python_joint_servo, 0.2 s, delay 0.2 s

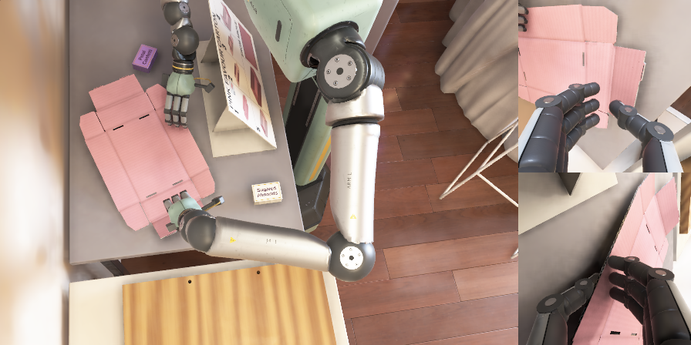R joints 31 61 -88 130 -5 -34 53, 345 -66 36, 38 57 -73, 48 55 68, 4, tips 0 -9 141, 23 13 145, 0 13 145, -23 12 144. L joints 48 62 -63 108 -65 2 39, 455 212 93, 2 -50 -87, -3 87 -50, 11, tips 0 15 145, 23 -15 147, 0 -14 147, -23 -13 146. Torso joints 814. Base. Camera 534 605 1285, -24 -31 -92, -89 45 8
right.servo_j([0.540, 1.059, -1.544, 2.265, -0.087, -0.598, 0.919])
right.gripper.move(0.004)
right.move_thumb(0.000, -0.009, 0.141)
right.move_index(0.023, 0.013, 0.145)
right.move_middle(0.000, 0.013, 0.145)
right.move_ring(-0.023, 0.012, 0.144)
left.servo_j([0.846, 1.088, -1.096, 1.893, -1.142, 0.036, 0.689])
left.gripper.move(0.011)
left.move_thumb(0.000, 0.015, 0.145)
left.move_index(0.023, -0.015, 0.147)
left.move_middle(0.000, -0.014, 0.147)
left.move_ring(-0.023, -0.013, 0.146)
torso.move(0.814)
base.move(0.000, 0.000, 0.000)

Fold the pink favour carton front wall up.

right.servo_j([0.554, 1.050, -1.543, 2.266, -0.127, -0.619, 0.946])
right.gripper.move(0.000)
right.move_thumb(0.000, 0.011, 0.130)
right.move_index(0.023, -0.003, 0.138)
right.move_middle(0.000, -0.003, 0.139)
right.move_ring(-0.023, 0.000, 0.139)
left.servo_j([0.898, 0.885, -1.150, 1.881, -1.154, -0.099, 0.836])
left.gripper.move(0.010)
left.move_index(0.023, -0.013, 0.147)
left.move_middle(0.000, -0.013, 0.147)
left.move_ring(-0.023, -0.014, 0.146)
